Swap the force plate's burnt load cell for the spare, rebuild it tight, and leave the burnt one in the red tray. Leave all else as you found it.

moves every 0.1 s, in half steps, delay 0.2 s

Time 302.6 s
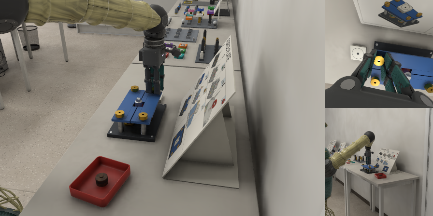C530 R493613475500600501460500408023e425525381

R498500501498604501504e476464537
R500500500500470500500
hold
hold
R500498500502488499500
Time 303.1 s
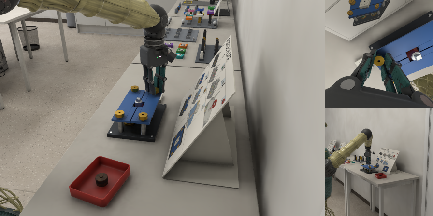C530 R493613475500600499423500436024e421519386

hold
R498498501500498500519
hold
hold
R500500500
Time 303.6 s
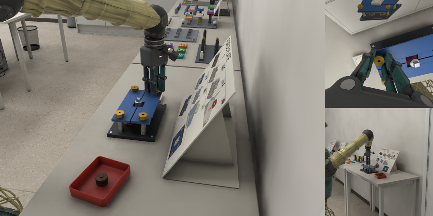C530 R493613475500600500430500428035e422521384

hold
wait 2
R500480500
R500462503500492500534
R499462514502460499500
R499476527502426499500
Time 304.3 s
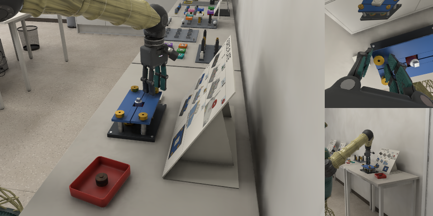C530 R493612475500600500431500428042e422520384

R502488536499408498500
R500496540499404498500
R498498541500406500500
R500502540500406500500
R500510540500406500500
